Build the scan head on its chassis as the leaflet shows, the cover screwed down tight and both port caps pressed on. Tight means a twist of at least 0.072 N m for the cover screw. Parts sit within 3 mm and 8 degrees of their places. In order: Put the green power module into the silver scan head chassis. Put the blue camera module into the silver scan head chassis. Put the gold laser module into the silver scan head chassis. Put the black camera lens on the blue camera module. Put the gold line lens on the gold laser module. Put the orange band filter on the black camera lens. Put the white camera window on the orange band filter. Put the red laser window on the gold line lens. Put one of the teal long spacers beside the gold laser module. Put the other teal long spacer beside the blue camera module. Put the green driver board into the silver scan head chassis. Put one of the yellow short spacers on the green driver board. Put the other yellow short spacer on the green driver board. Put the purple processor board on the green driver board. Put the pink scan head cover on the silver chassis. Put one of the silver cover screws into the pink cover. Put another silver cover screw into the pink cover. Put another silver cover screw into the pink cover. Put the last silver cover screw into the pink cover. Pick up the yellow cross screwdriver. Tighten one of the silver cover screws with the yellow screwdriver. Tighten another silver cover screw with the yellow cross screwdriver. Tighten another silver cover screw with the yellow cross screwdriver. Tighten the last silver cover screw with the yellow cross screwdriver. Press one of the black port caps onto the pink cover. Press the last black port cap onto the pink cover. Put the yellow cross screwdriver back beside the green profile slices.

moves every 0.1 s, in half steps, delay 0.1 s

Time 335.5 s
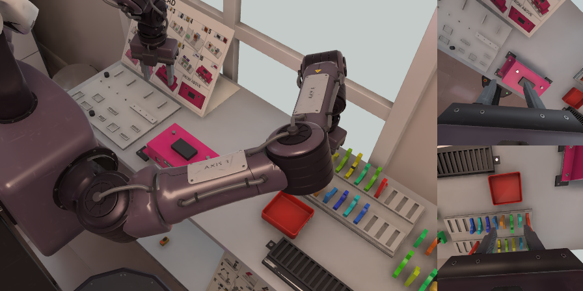C550 R558717416500600500427500568055e528630350 L459697467500600500594500466055e387610480

L496498493500608500500
L495498491500606500500
L495498491500606500500
L494500489500608500500e508480482
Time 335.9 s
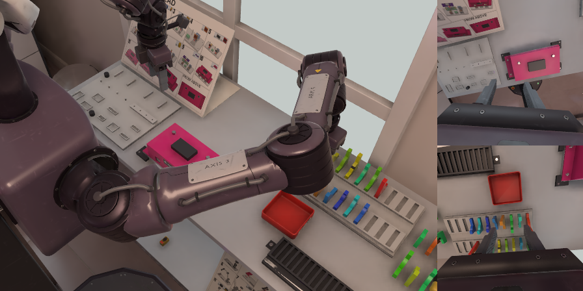C550 R558717416500600500427500568055e528631350 L459697465500600500540500408055e387607477

L495500491500608500500
L498498492500608500500
L497498490500606500500
L496500493500598500500e508482482
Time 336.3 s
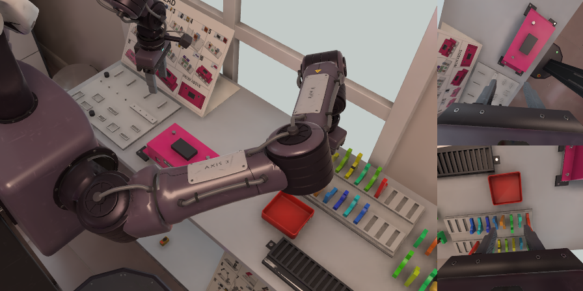C550 R558717416500600500427500568055e528631350 L459697463500600500460500408055e387602474

L494500494500586500500
L495498496500558500500
L496498497500530500500
L497498499500512500500
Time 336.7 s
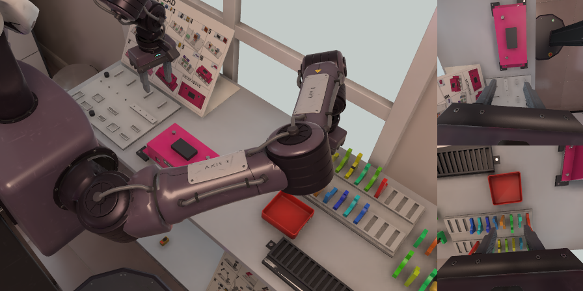C550 R558717416500600500427500568055e528631350 L458697462500600501418500442055e387599471

L497500499500504500500
hold
hold
hold
B500496500
